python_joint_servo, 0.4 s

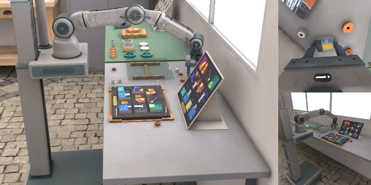R joints 7 75 -8 44 22 60 91, 767 -72 17, 7 19 -98, -93 36 0, 64. Torso joints 610. Base. Camera 228 -2016 822, 10 90 -41, 99 -11 0
arm.servo_j([0.116, 1.311, -0.136, 0.769, 0.387, 1.055, 1.596])
arm.gripper.move(0.064)
torso.move(0.610)
base.move(0.000, 0.000, 0.000)

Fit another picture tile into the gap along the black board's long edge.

arm.servo_j([0.115, 1.281, -0.138, 0.786, 0.385, 1.068, 1.598])
arm.gripper.move(0.047)
